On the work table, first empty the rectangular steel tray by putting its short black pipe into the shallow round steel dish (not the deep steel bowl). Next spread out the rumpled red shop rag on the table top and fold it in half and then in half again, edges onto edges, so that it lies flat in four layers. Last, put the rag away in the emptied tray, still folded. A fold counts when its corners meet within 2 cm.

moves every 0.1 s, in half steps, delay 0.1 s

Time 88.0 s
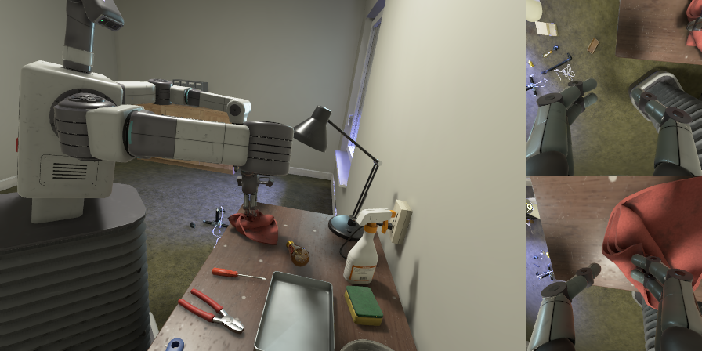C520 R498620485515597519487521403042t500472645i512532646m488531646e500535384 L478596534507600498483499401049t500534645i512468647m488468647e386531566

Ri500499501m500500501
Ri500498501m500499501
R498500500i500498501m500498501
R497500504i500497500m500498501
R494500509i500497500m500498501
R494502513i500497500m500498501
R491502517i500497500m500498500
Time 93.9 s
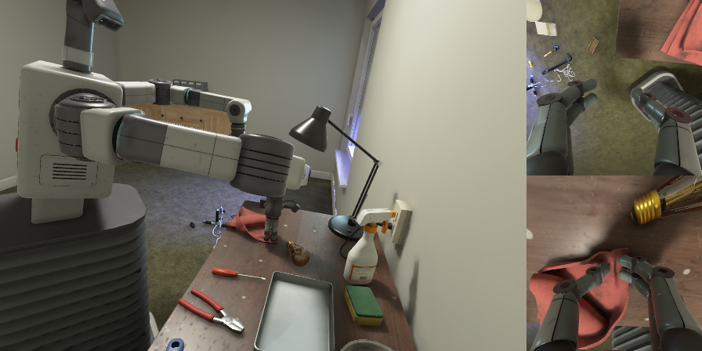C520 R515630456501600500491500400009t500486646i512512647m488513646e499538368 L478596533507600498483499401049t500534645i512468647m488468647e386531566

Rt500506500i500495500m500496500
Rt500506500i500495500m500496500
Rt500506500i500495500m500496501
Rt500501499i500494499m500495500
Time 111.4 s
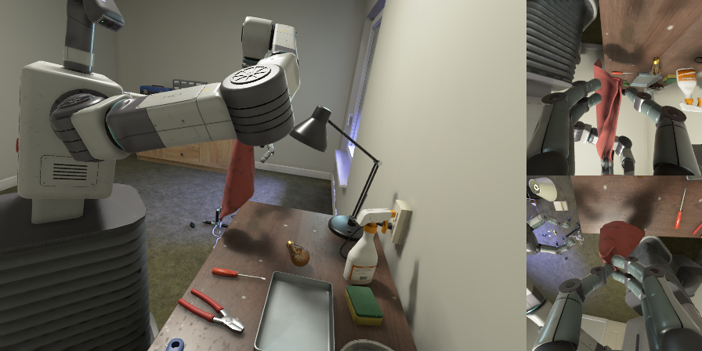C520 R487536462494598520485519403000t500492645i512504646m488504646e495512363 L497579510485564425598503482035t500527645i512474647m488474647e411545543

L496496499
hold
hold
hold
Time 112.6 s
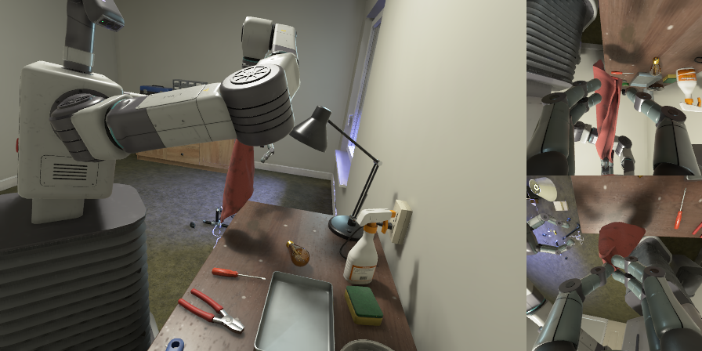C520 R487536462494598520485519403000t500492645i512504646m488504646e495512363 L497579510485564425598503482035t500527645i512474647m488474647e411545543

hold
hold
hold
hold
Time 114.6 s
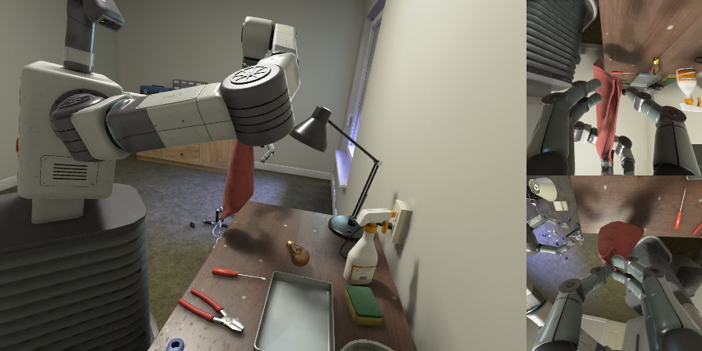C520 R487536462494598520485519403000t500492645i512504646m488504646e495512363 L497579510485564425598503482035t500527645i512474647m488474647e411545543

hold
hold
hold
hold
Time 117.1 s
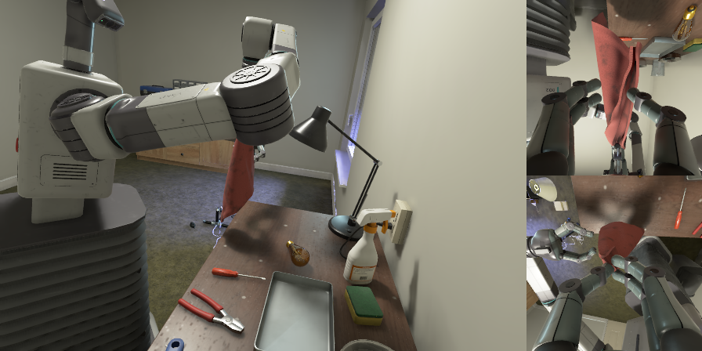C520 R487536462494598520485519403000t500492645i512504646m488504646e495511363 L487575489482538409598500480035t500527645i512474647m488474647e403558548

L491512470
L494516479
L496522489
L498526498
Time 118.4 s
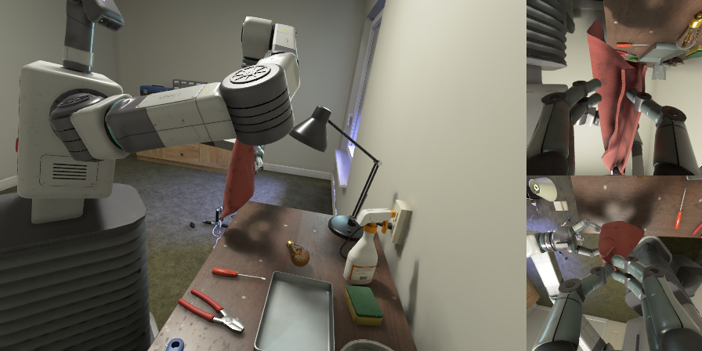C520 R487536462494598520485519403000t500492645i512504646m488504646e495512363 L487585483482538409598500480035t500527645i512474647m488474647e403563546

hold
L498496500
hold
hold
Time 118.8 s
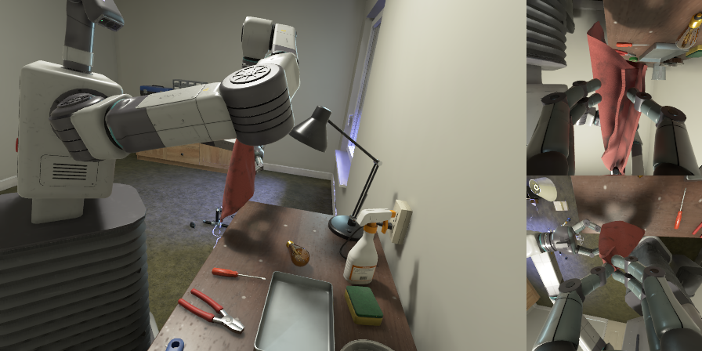C520 R487536462494598520485519403000t500492645i512504646m488504646e495512363 L487585483482538409598500480035t500527645i512474647m488474647e403563546

hold
L501500496t500497500i500503500m500503500
L503506492t500495500i500505500m500505500
L508510487m500505500
L509510485t500495500i500505500m500505500
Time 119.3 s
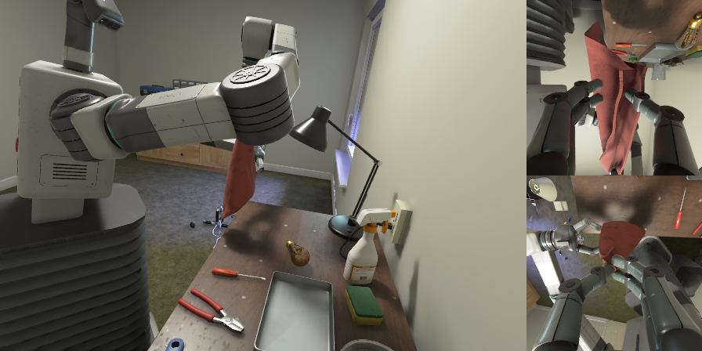C520 R487536462494598520485519403000t500492645i512504646m488504646e495512363 L488586481482538409598500480028t500523645i512478647m488478647e405563544

L508506489t500495500i500505500m500505500
L505502493t500495500i500505500m500505500
L503498496t500495500i500505500m500505500
L502498498t500495500i500505500m500505500
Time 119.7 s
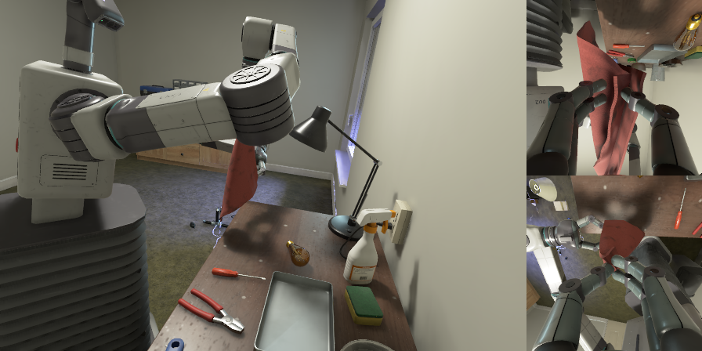C520 R487536462494598520485519403000t500492645i512504646m488504646e495512363 L490587479481537409598500480018t500518645i512482647m488483647e406563542

L502498498t500495500i500505500m500505500
L502496498t500495500i500505500m500505500
L502496498t500495500i500505500m500505500
L502496498t500495500i500505500m500505500
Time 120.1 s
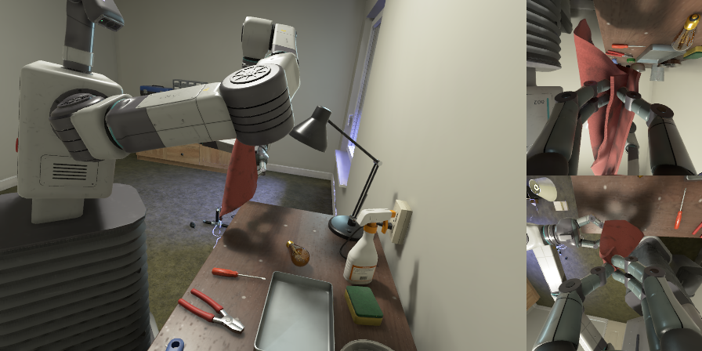C520 R487536462494598520485519403000t500492645i512504646m488504646e495512363 L491587479482538409598500480006t500512645i512488647m488489647e407563541

Lt500495500i500505500m500505500
L500496500t500495500i500505500m500505500
Lt500494500i500506500m500506500
Lt500493499i500507499m500507499
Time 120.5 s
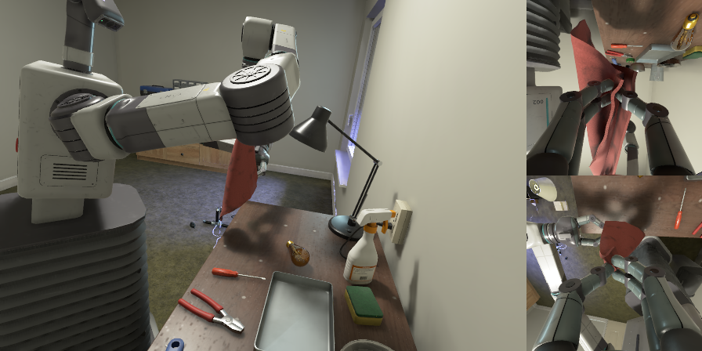C520 R487536462494598520485519403000t500492645i512504646m488504646e495512363 L492587479482538409598500480000t500508647i512492648m488492648e408562540

Lt500498499i500508499m500508499
Lt500490495i500508496m500509496
Lt500478488i500517491m500517491
Lt500468481i500523487m500524486
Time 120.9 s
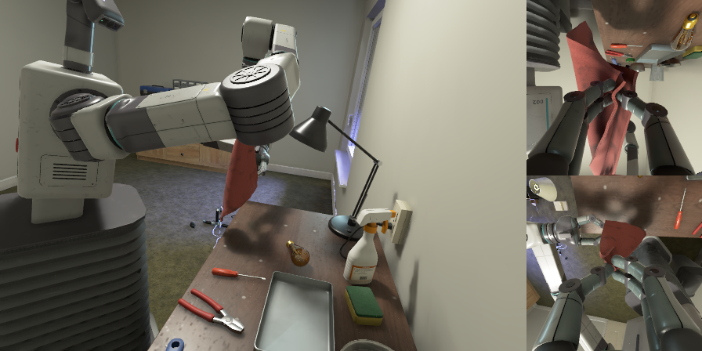C520 R487536462494598520485519403000t500492645i512504646m488504646e495512363 L492587479482538409598500480000t500508647i512494648m488495648e408562540

Lt500467479i500525486m500526485
hold
Lm500525486
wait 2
R496498501498508500500 L498492510504500499500
R498498502498516502500 L501484520511500498500
R498500502497530504500 L506470538521500496500
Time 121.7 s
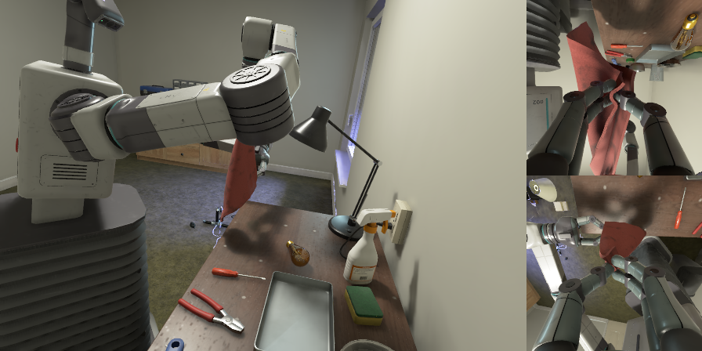C520 R487536462495598520483519403000t500492645i512504646m488504646e495511363 L492587480482538410598500480000t500506646i512495647m488495647e408562540

R500500502497540504500e497490504 L507462552527500495500
R500502502495548503500 L510454561532500493500
R499502504495550505500 L510454563536500492500
R501504504495552505500 L511454563536500490500
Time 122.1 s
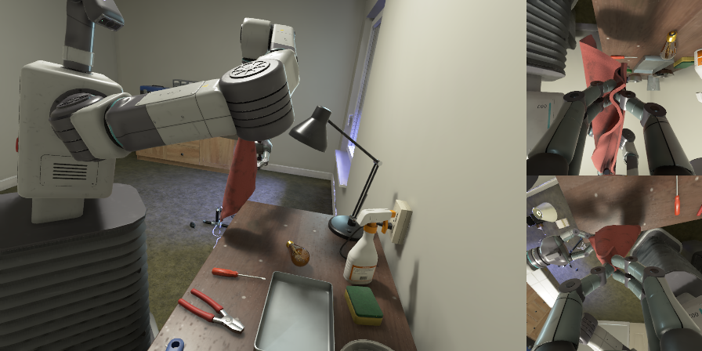C520 R487537463497598519457516411000t500492645i512504646m488504646e494510363 L495581490483554418598500480000t500506646i512495647m488495647e409552543

R503504505493552503500 L512452561536500490500
R501510504492552497500 L511456555537498486500
R501516504493550491500 L508456548536496482500
R501522504492550486500e497478520 L505458541534496478500
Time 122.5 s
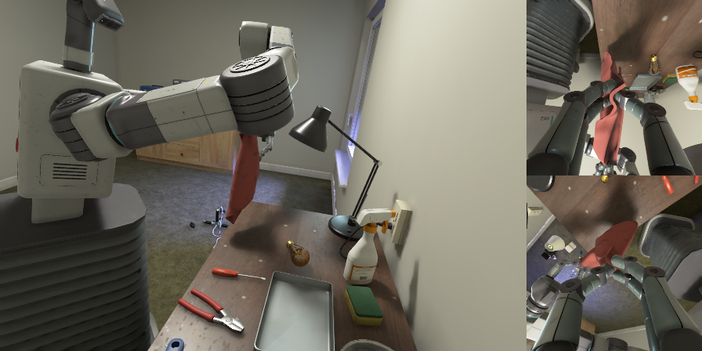C520 R489539463502599515427511432000t500492645i512504646m488504646e494508365 L498572502489575435598498481000t500506646i512495647m488495647e410538545

R501526504493550485500 L506458538535496476500
R503526505493548485500 L506460536535496474500
R505528505491550482500 L508458536535494472500
R503530505491548480500 L509462532533494471500
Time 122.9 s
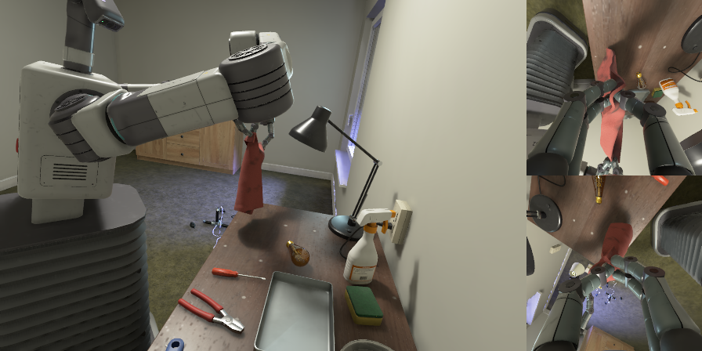C520 R490545464517598505408518465000t500492645i512503646m488504646e494503371 L501564512507591458597484482000t500506646i512495647m488496647e403525552

R503530505496546477500 L507468530529494471500
R506534503501542472500 L508476524524492466500
R508538503503538468500 L509482518519490463500e458482531
R508540501506536465500 L510488514517490462500
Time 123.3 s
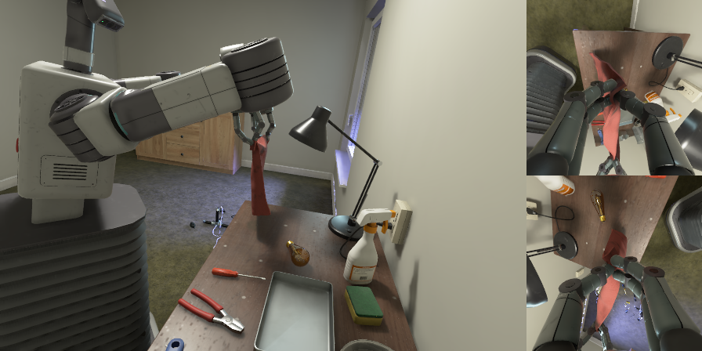C520 R492552465531595495405531491000t500492645i512503646m488504646e494501376 L503559518526593476593469482000t500506646i512495647m488496647e398521557

R508538499506532465500 L508490512514490464500
R506528499505522472500 L507494507509494471500
R502516498503514482500 L503494507505496481500
R500506498502508490500m500479488 L501496504504498490500
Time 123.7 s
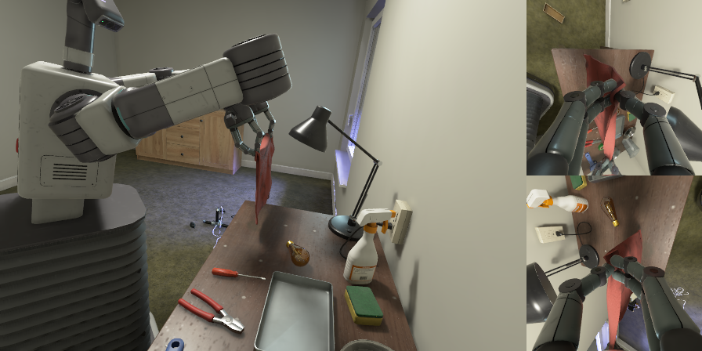C520 R495559465551585490416552513000t500492645i512503646m488504646e493499382 L506557521550586487584448483000t500506646i512495647m488496647e390518562

hold
hold
L498498500
hold
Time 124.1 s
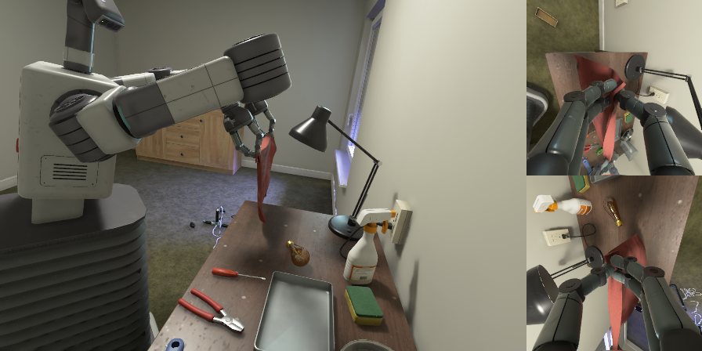C520 R495561465554583489419556517000t500492645i512503646m488504646e493499384 L507557521554584489582445483000t500506646i512495647m488496647e388518563

hold
R498498498
Re498494500
hold
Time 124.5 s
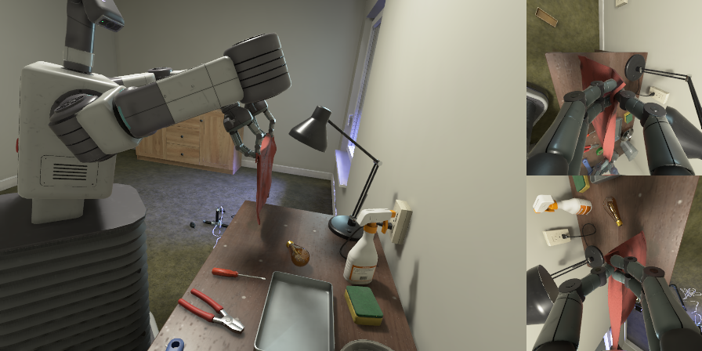C520 R495561465554583489419556517000t500492645i512503646m488504646e493498384 L507557521554584489582445483000t500506646i512495647m488496647e388518563

hold
hold
hold
hold
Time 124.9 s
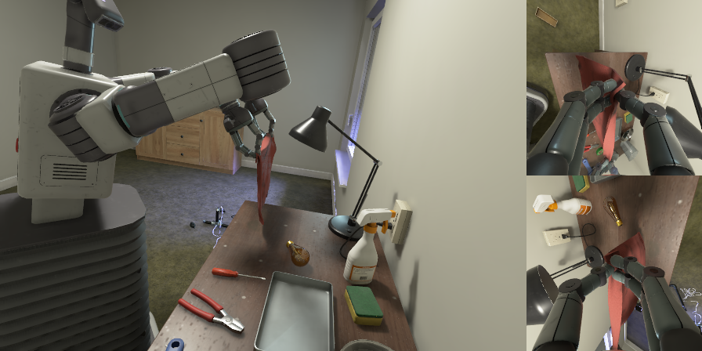C520 R495561465554583489419556517000t500492645i512503646m488504646e493498384 L507557521554584489582445483000t500506646i512495647m488496647e388518563

hold
hold
hold
hold
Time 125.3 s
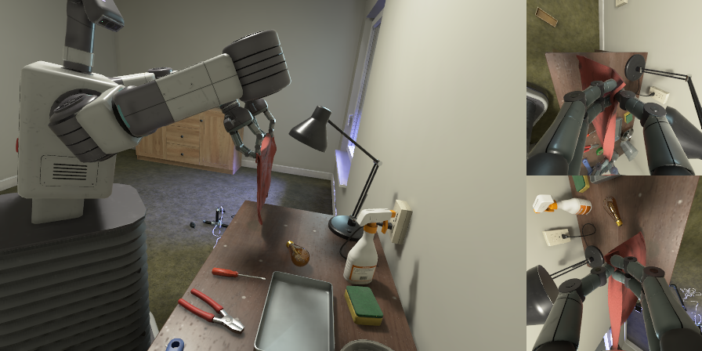C520 R495561465554583489419556517000t500492645i512503646m488504646e493498384 L507557521554584489582445483000t500506646i512495647m488496647e388518563

hold
hold
hold
hold
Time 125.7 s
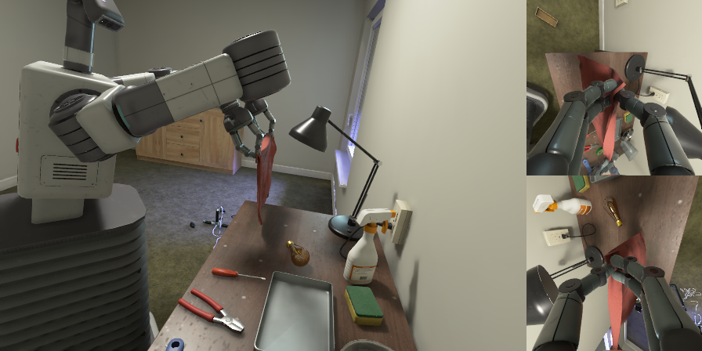C520 R495561465554583489419556517000t500492645i512503646m488504646e493498384 L507557521554584489582445483000t500506646i512495647m488496647e388518563

hold
hold
hold
hold
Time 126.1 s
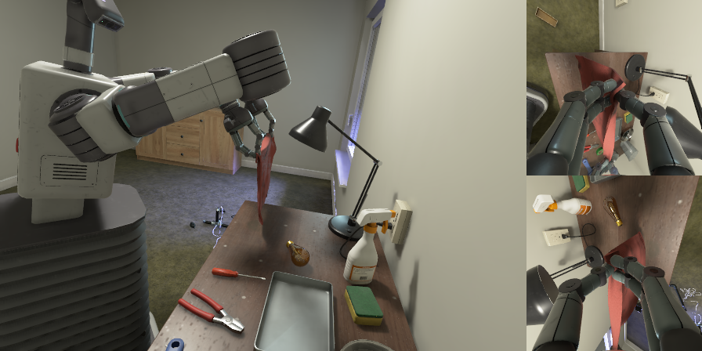C520 R495561465554583489419556517000t500492645i512503646m488504646e493498384 L507557521554584489582445483000t500506646i512495647m488496647e388518563

hold
hold
hold
R507498495499500494500 L508498499499498494500
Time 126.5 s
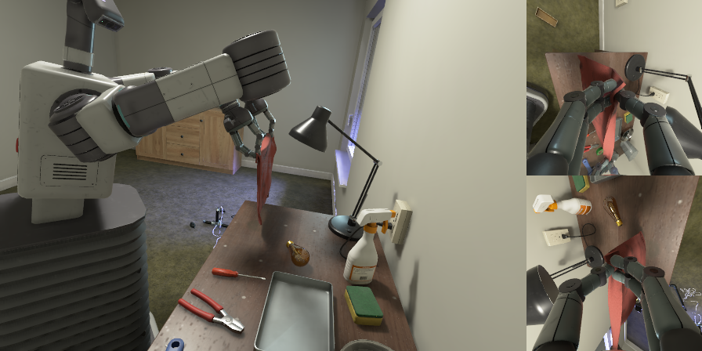C520 R495561465554583489419556517000t500492645i512503646m488504646e493498384 L507557521554584489582445483000t500506646i512495647m488496647e388518563

R522500492496500485500 L523502496496498485500
R543504485493500472500 L544506491493500472500
R560506480490500462500 L561510486491500460500
R573508478489500456500 L573514486492500454500
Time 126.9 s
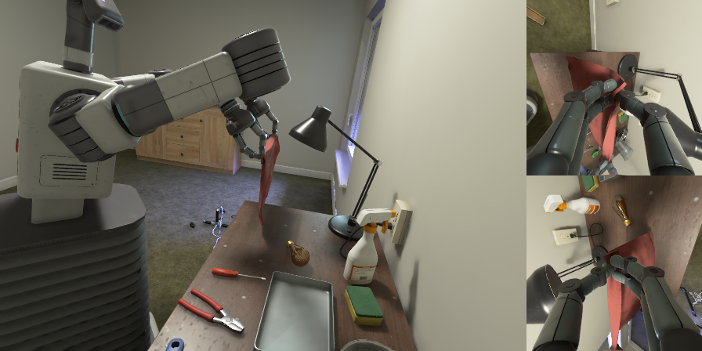C520 R500561464563577487425564515000t500492645i512503646m488504646e492497384 L512558520562577487575436485000t500506646i512495647m488496647e389521563

R579508477490500454500 L580514483490500452500
R581508475491500456500 L582512484491498456500
R586510474492500462500 L586512482492498462500
R592510475493500470500e504508499 L592512481493500468500
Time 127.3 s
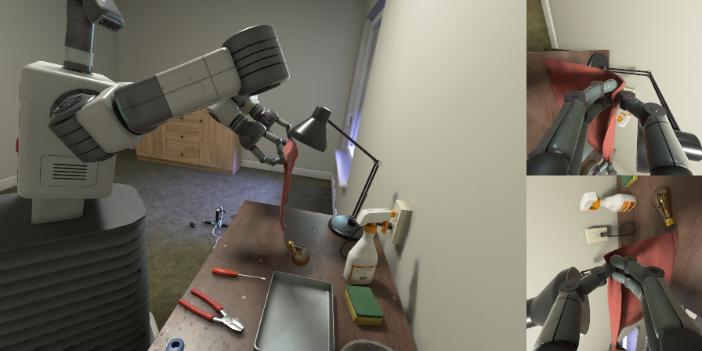C520 R517563460583552483449585511000t500492645i512503646m488504646e492496386 L529560516583553483552415489000t500506646i512496647m488497647e393531562

R596510474494500477500e503506496 L596514482494500475500
R595510476496500479500e505510495 L596512482496498479500
R589514477495500483500 L588514483497498481500
R562520482 L559520490
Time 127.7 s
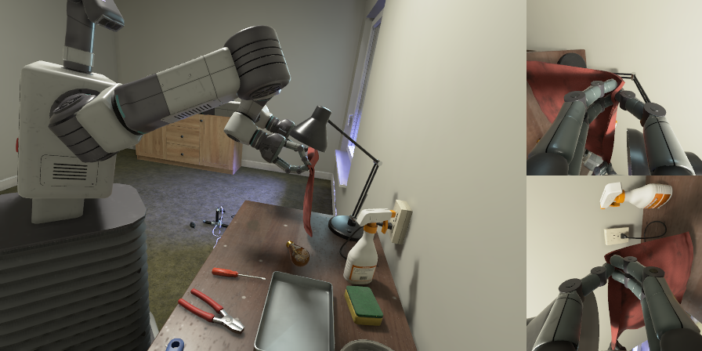C520 R537565456592535481465594507000t500492645i512503646m488504646e493498385 L549563512591536480536407492000t500506646i512496647m488497647e405540551

R530528489 L525532498
R492534499501500506500 L487536506501498506500
R467540504504500515500 L459542511502498514500
R452546506504502521500 L447546515503498519500
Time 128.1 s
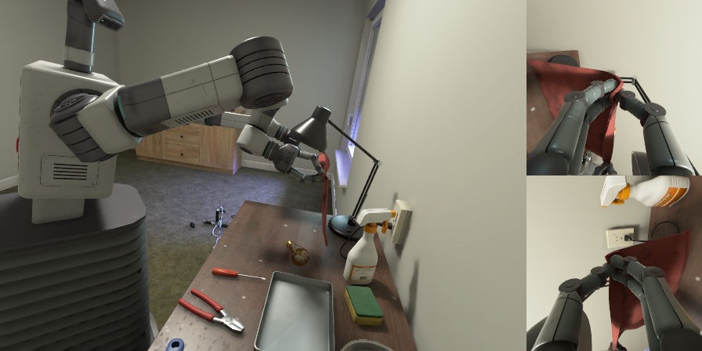C520 R545571454592533481468594506000t500492645i512503646m488504646e494501385 L556569510592534480533406493000t500506646i512496647m488497647e410546544

R448550505504502523500 L443552514504498523500
R448552507504500525500 L443554514506498525500
R446554507505500527500e507524507 L443556514505500527500
R446554507505500529500e507522505 L441556514505500529500
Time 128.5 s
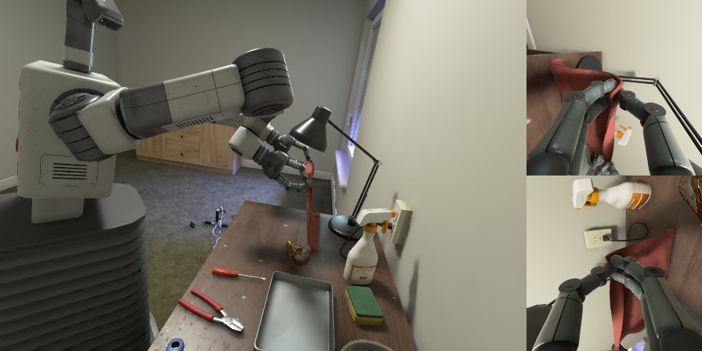C520 R535582456586547483454588510000t500492645i512503646m488504646e496506386 L546580513586547482546412490000t500506646i512496647m488497647e405543551

R446554509503500529500 L441556514505500529500
R444554509505500529500 L440554516507500530500
R444554507505502529500 L441558514507500530500
R446550507505502529500 L443554514505498529500
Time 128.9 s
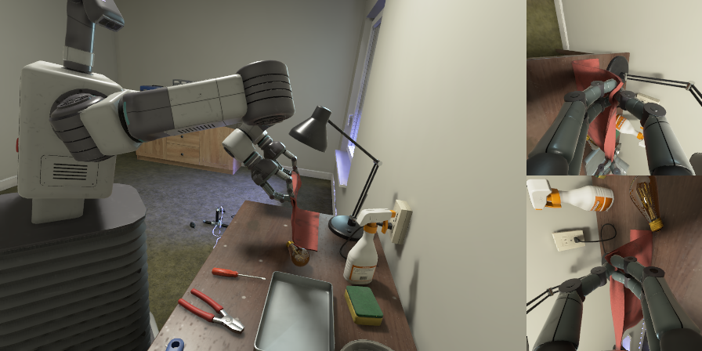C520 R523596459574566485436575513000t500492645i512503646m488504646e498512387 L532594516574566485564425486000t500506646i512496647m488497647e400542555

R444552509505500531500 L441554514505498531500e497496504
R442550508506500534500 L439552514506500534500
R442546508506500534500 L439550514508500536500
R442546508508500536500 L439550514508500538500
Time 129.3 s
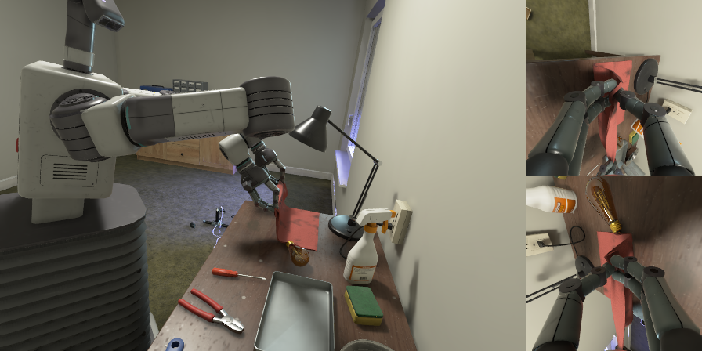C520 R511607461558581488421559516000t500492645i512503646m488504646e499518386 L520606518558581488579441484000t500506646i512496647m488497647e399541557

R442546508508500536500e506534491 L438548516508500536500
R440546508508500538500e503532492 L436550515508500536500
R441544510506500536500 L438548516508500536500
R448534509505500529500 L445538513507500532500
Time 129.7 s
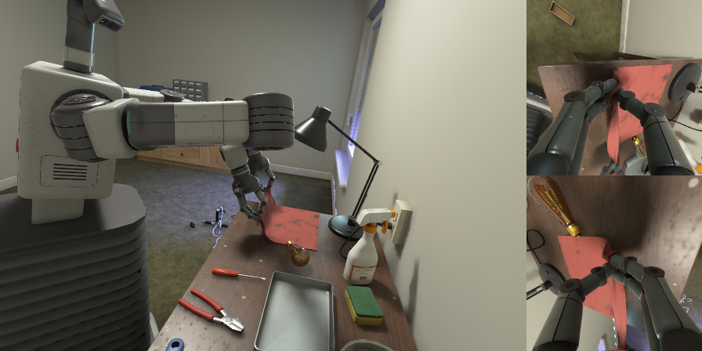C520 R499617463536593492409537519000t500492645i512503646m488504646e500524385 L507617521537593493591463481000t500506646i512496647m488497647e400541556

R452528506504500525500 L449532512503498527500
R467514504503498519500 L464520510503498519500
R479506503502500511500 L477510506502500511500
R488500498501500506500
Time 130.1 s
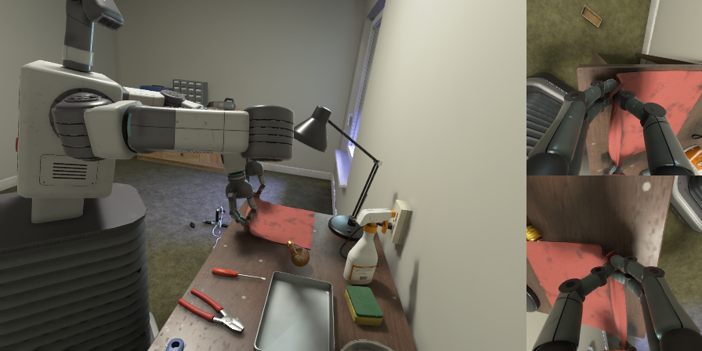C520 R491622465523597495405523519000t500492645i512503646m488504646e500528384 L499623522522597495595477481000t500506646i512496647m488497647e400541556

L493498503
Rt500528483
hold
Rt500527484i500480489m500480489 Lt500470481i500523487m500522487
Rt500516490i500490494m500490494 Lt500482488i500512492m500511493
Rt500494498i500511499m500511499 Lt500506497i500491498m500490499
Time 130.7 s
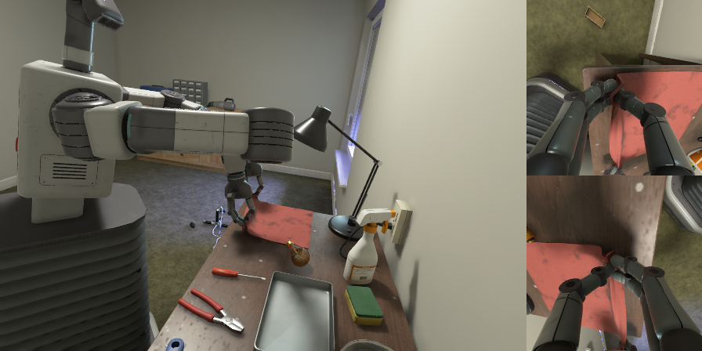C520 R490623465520598495404521519000t500492645i512503646m488504646e500529384 L498623523521598496596479480000t500506646i512496647m488496647e400541556

Rt500478501i500522501m500525501 Lt500523500i500480500m500479500
Rt500475501i500526501m500526501 Lt500527500i500475500m500475501
Rt500479501i500521501m500520501 Lt500523501i500478501m500478501
Rt500492500i500511500m500509500 Lt500509500i500489500m500489500
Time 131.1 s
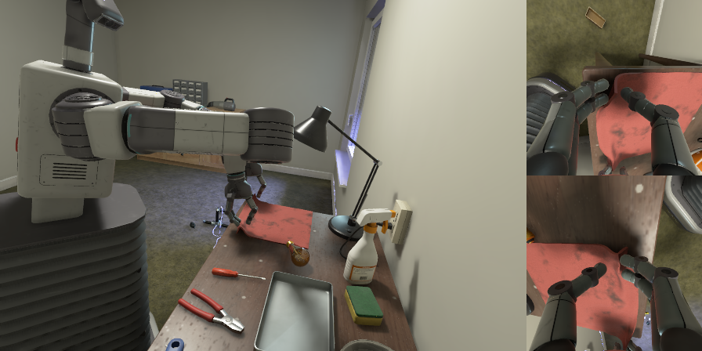C520 R490623465520598495404521519029t500476645i512521646m488522646e500529384 L498623523521598496596479480026t500523645i512480646m488480646e400541556

Ri500504500m500503500
Rt500501500 Lt500499500
hold
R498498500 L496498499
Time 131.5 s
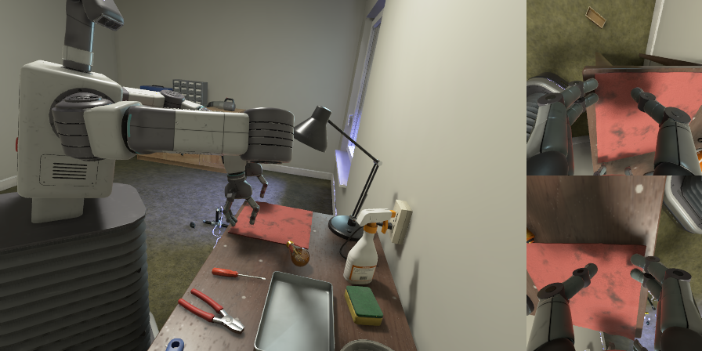C520 R490623465520598495404521519046t500468645i512531646m488531646e500529384 L498623523520598496596479480046t500532645i512469646m488469646e400541556

L492498501
L487498502
L486498502
L483498503
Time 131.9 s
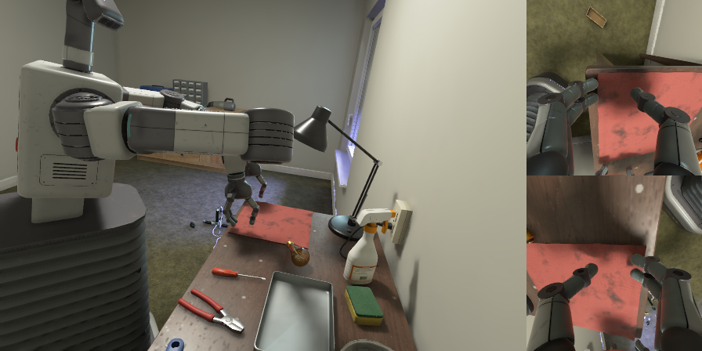C520 R490623465520598495404521519046t500468645i512531646m488531646e500529384 L496623523520598496596479480045t500532645i512469646m488469646e399541556

L481500503
L481500503
L481500503
L481498503
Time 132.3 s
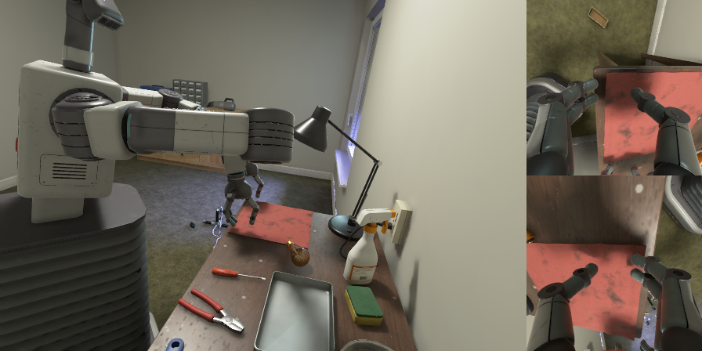C520 R490623465520598495404521519046t500468645i512531646m488531646e500529384 L493624524520598496596479480045t500532645i512469646m488469646e396541559

R498496500 L481498503
L485496504500500502500
R498490500501500504500 L494490501501500506500
R498486500503500509500 L507482497503500509500
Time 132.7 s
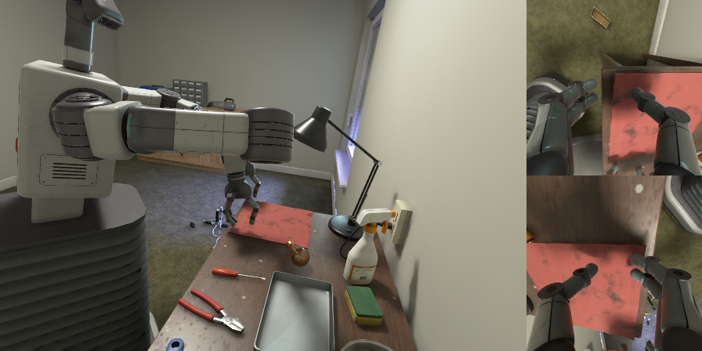C520 R490622465520598495404520519046t500468645i512531646m488531646e500529384 L490624525519598496596480480045t500532645i512469646m488469646e394541560

R498484500504500511500 L521476494502500511500
R498482500504500513500 L530474491502500513500
L534480492503500509500
R498492498499500504500 L534488492501500504500
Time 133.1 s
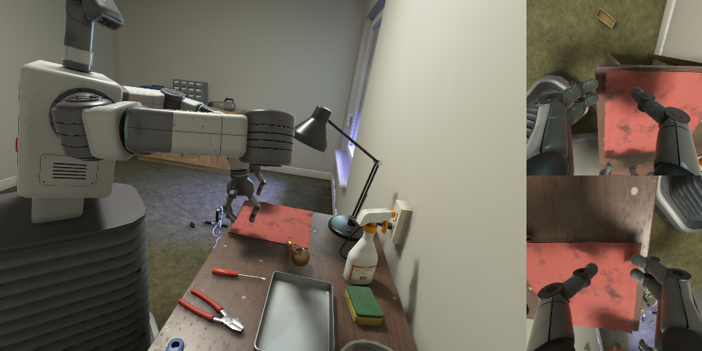C520 R490619465512599498403512520046t500468645i512531646m488531646e500529380 L495620523511599497597488480045t500532645i512469646m488469646e400539556

R496494499500500502500 L527492495
L517494497
L506496499
hold
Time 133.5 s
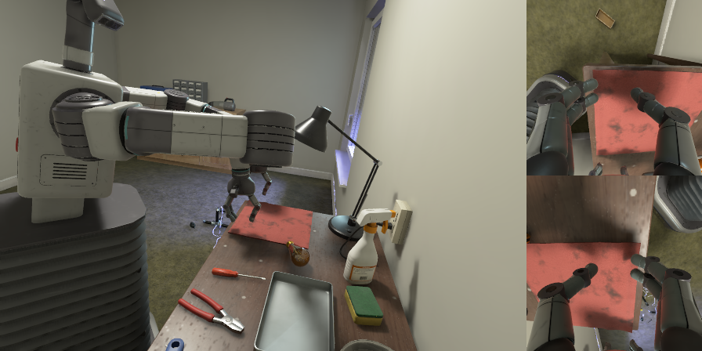C520 R489619465510599498403511520046t500468645i512531646m488531646e500529379 L500619522510599498597490480045t500532645i512469646m488469646e406540550

hold
R496500499500500502500t500502500i500498500m500498500 L496500499502500502500t500497500i500503500m500502500
R494504501t500504500i500495500m500495500 L496504499t500495500i500505500m500505500
R490510500501502504500t500504500 L494508499501502504500t500495500
R486514500503502509500t500504500i500495500m500495500 L491512503501502506500t500495500i500505500m500505500
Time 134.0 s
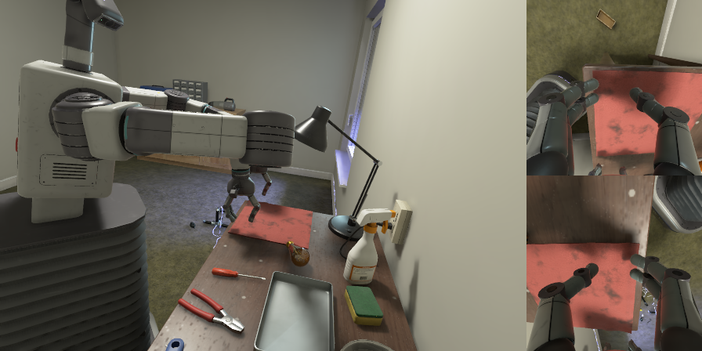C520 R489620465509600498402510520041t500470645i512528646m488528646e500530379 L500620522509600498598491480039t500529645i512472646m488472646e407540549

R486514500503502509500t500504500i500496500m500496500 L489516502503502509500t500499500i500501500m500500501
R486516500503502509500i500498500m500498500 L489518502502502511500t500493498i500505499m500505499
R486518500503502509500t500511497i500491498m500491498 L490518500501502508500t500498500i500502500m500502500
R488520498501500506500t500501500i500499500m500499500 L492520501501500506500t500495499i500504499m500505499
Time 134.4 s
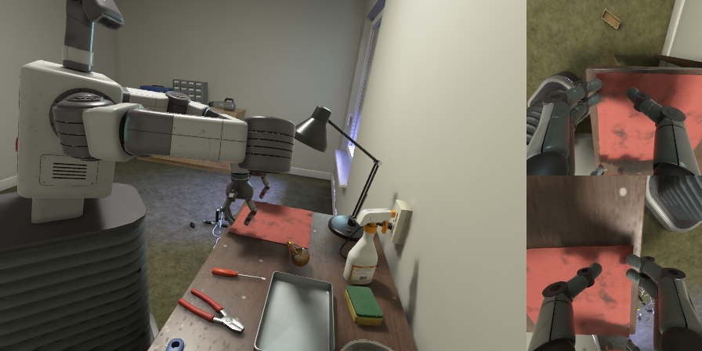C520 R486624465503600499402503522032t500475645i512524646m488524646e500533379 L498624523502600499598498478030t500523645i512476646m488476646e409542547

R492522499t500508498i500493499m500493499 L494522501t500489497i500509498m500509498
R494524501500500502500t500496502i500503501m500503501 L496522499t500502501i500500501m500500501
R496518499 L498518500m500498501
R496510499 L498510500t500507502
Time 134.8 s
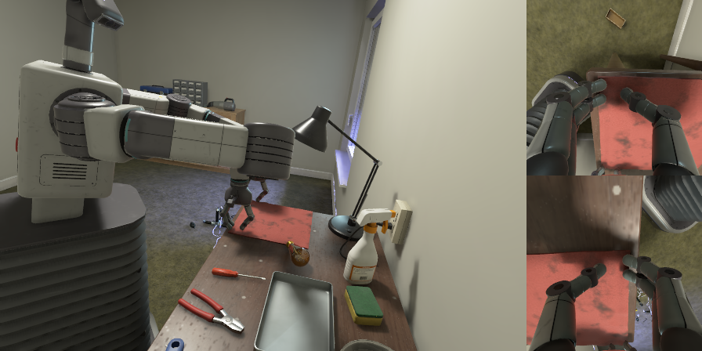C520 R485629465500600499402500522024t500479645i512520646m488520646e500536379 L498629523500600500598500478021t500519644i512481646m488480646e409545545

R498504500 L496504501
L496504501t500503501i500497501m500497501
Rm500503501 Lt500503501i500496501m500496501
Rt500497500i500503501 Lt500503501
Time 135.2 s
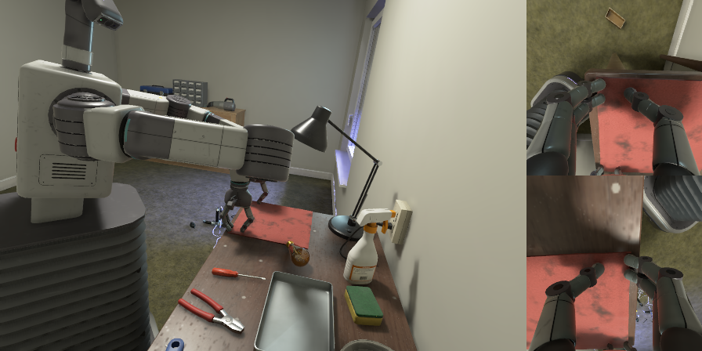C520 R485630465500600499402500522027t500477645i512521646m488521646e500536379 L498630523500600500598499478026t500522645i512480646m488479646e409545545

Rt500502500i500499501m500499501 Lt500499501i500501501m500501501
Rt500504501i500497501m500497501 Lt500496501i500504501m500504501
Ri500496501m500496501
Rt500505500i500495500m500495500 Lt500495500i500505500m500505500
Rt500506500i500495500m500495500 Lt500494500i500506500m500506500
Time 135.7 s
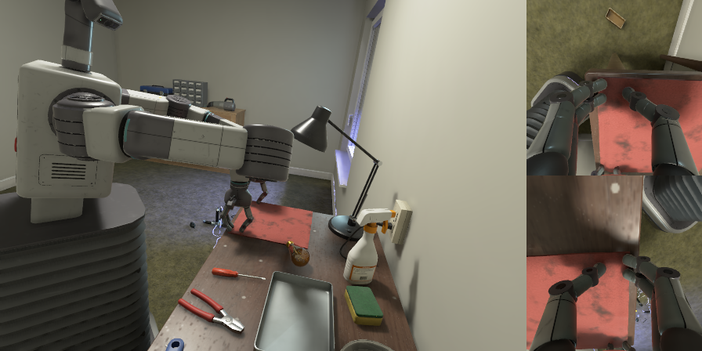C520 R485630465500600499402500522020t500481646i512518647m488518647e500536379 L498629523500600500598499478019t500519646i512483647m488483647e409545545

Rt500506500i500494500m500495500 Lt500494500m500506500
Rt500506500i500495500m500495500 Lt500494500i500505500m500505500
Rt500506500i500495500m500495500 Lt500494500i500505500m500505500
Rt500506500i500495500m500495500 Lt500494499i500505500m500505500
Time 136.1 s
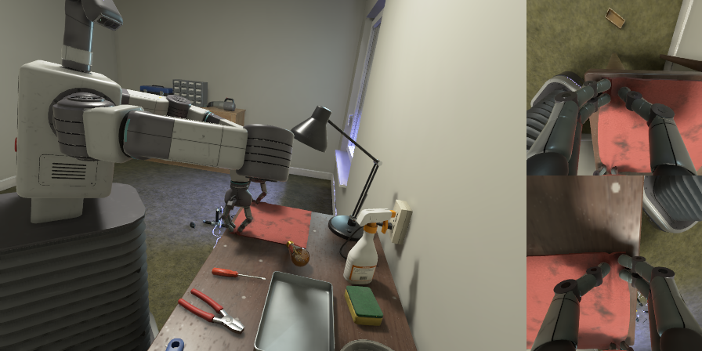C520 R485630465500600499402500522008t500487646i512512647m488513647e500536379 L498629523501600500598499478007t500513646i512488647m488489647e409545545

Rt500506500i500495500m500495500 Lt500493499i500505500m500505500
Rt500506500i500495500m500495500 Lt500499499i500505500m500506499
Rt500506500i500495500m500494500 Li500505500m500502499
Rt500501499i500494499m500494499 Li500505500
